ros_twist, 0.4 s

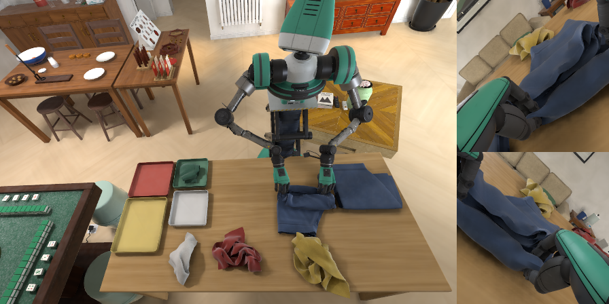R 515 -110 23, 22 3 -97, 97 13 22, 6, tips 17 38 123, 18 59 125, 4 58 125, -12 51 122, -28 53 109. L 528 73 21, 21 -3 -98, -97 14 -22, 0, tips 14 -37 124, 21 -52 126, 4 -53 125, -13 -48 122, -28 -49 109. Base. Camera 1082 -307 1108, -61 -8 -79, 0 100 -9

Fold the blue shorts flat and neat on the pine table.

right_twist: {linear: {x: 0.002, y: 0.000, z: 0.004}, angular: {x: 0.00, y: 0.00, z: 0.00}}
right_gripper: {position: 0.000}
right_thumb: {thumb_x: 0.000, thumb_y: 0.000, thumb_z: 0.000}
right_index: {index_x: 0.000, index_y: 0.000, index_z: 0.000}
right_middle: {middle_x: 0.000, middle_y: 0.000, middle_z: 0.000}
right_ring: {ring_x: 0.000, ring_y: 0.000, ring_z: 0.000}
right_little: {little_x: 0.000, little_y: 0.000, little_z: 0.000}
left_twist: {linear: {x: 0.002, y: -0.002, z: 0.004}, angular: {x: 0.00, y: 0.00, z: 0.00}}
left_gripper: {position: 0.000}
left_thumb: {thumb_x: 0.000, thumb_y: 0.000, thumb_z: 0.000}
left_index: {index_x: 0.000, index_y: 0.000, index_z: 0.000}
left_middle: {middle_x: -0.001, middle_y: 0.003, middle_z: 0.000}
left_ring: {ring_x: 0.000, ring_y: 0.000, ring_z: 0.000}
left_little: {little_x: 0.000, little_y: 0.000, little_z: 0.000}
cmd_vel: {linear: {x: 0.000, y: 0.000}, angular: {z: 0.000}}
